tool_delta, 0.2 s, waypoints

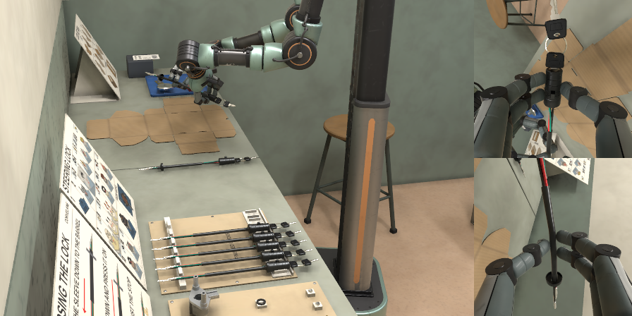R -201 615 2001, -54 20 -82, -2 -97 -23, 7, tips 0 -12 146, 12 12 147, -12 12 147. L -87 639 1916, 21 73 65, -50 65 -57, 15, tips 0 16 145, 12 -16 146, -12 -16 147. Base. Camera 804, 0 41 91, 100 -1 0

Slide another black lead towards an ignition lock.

R500500500500500500493t500505500i500496500m500498500 L499500499500500500486t500476488i500519492m500517493 B500500500
